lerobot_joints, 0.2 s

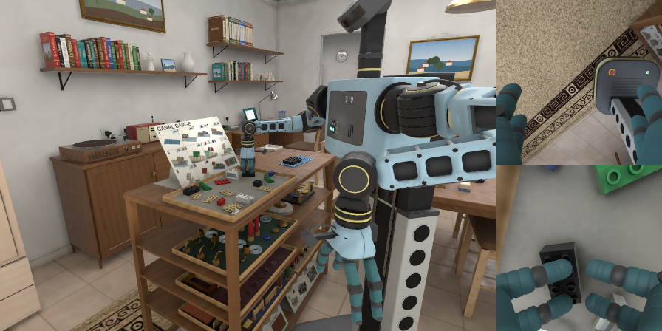R joints -45 60 38 115 -114 90 114, 295 -495 20, 0 0 -100, 34 94 0, 11, tips 19 -13 109, 19 13 109, -19 13 109, -19 -14 109. L joints 74 101 -95 137 -103 74 -52, 283 342 59, 0 0 -100, 0 -100 0, 112, tips 19 66 131, 19 -66 131, -19 -66 131, -19 66 131. Torso joints 729. Base. Camera 544 734 421, -19 -94 -27, -98 20 -2
{"right_j1.pos": -45.0, "right_j2.pos": 59.6, "right_j3.pos": 38.3, "right_j4.pos": 114.5, "right_j5.pos": -114.0, "right_j6.pos": 89.6, "right_j7.pos": 114.2, "right_grip.pos": 10, "right_thumb_x.pos": 18.7, "right_thumb_y.pos": -13.5, "right_thumb_z.pos": 108.7, "right_index_x.pos": 18.6, "right_index_y.pos": 13.4, "right_index_z.pos": 108.7, "right_middle_x.pos": -18.6, "right_middle_y.pos": 13.2, "right_middle_z.pos": 108.9, "right_ring_x.pos": -18.6, "right_ring_y.pos": -13.8, "right_ring_z.pos": 108.6, "left_j1.pos": 74.1, "left_j2.pos": 100.6, "left_j3.pos": -95.1, "left_j4.pos": 137.2, "left_j5.pos": -103.0, "left_j6.pos": 74.0, "left_j7.pos": -51.7, "left_grip.pos": 100, "left_thumb_x.pos": 18.5, "left_thumb_y.pos": 66.1, "left_thumb_z.pos": 131.0, "left_index_x.pos": 18.6, "left_index_y.pos": -66.1, "left_index_z.pos": 131.0, "left_middle_x.pos": -18.6, "left_middle_y.pos": -66.1, "left_middle_z.pos": 131.0, "left_ring_x.pos": -18.6, "left_ring_y.pos": 66.1, "left_ring_z.pos": 131.0, "t1.pos": 729.4, "forward.pos": 0.0, "left.pos": 0.0, "turn_left.pos": 0.0}

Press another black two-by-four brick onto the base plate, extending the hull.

{"right_j1.pos": -45.1, "right_j2.pos": 59.4, "right_j3.pos": 38.7, "right_j4.pos": 114.7, "right_j5.pos": -113.9, "right_j6.pos": 90.0, "right_j7.pos": 114.1, "right_grip.pos": 11, "right_thumb_x.pos": 18.7, "right_thumb_y.pos": -13.7, "right_thumb_z.pos": 108.9, "right_index_x.pos": 18.6, "right_index_y.pos": 13.7, "right_index_z.pos": 108.8, "right_middle_x.pos": -18.6, "right_middle_y.pos": 13.9, "right_middle_z.pos": 109.0, "right_ring_x.pos": -18.6, "right_ring_y.pos": -13.9, "right_ring_z.pos": 108.6, "left_j1.pos": 74.1, "left_j2.pos": 100.5, "left_j3.pos": -95.1, "left_j4.pos": 137.2, "left_j5.pos": -103.0, "left_j6.pos": 74.0, "left_j7.pos": -51.7, "left_grip.pos": 100, "left_thumb_x.pos": 18.5, "left_thumb_y.pos": 66.1, "left_thumb_z.pos": 131.0, "left_index_x.pos": 18.6, "left_index_y.pos": -66.1, "left_index_z.pos": 131.0, "left_middle_x.pos": -18.6, "left_middle_y.pos": -66.1, "left_middle_z.pos": 131.0, "left_ring_x.pos": -18.6, "left_ring_y.pos": 66.2, "left_ring_z.pos": 131.0, "t1.pos": 729.4, "forward.pos": 0.0, "left.pos": 0.0, "turn_left.pos": 0.0}
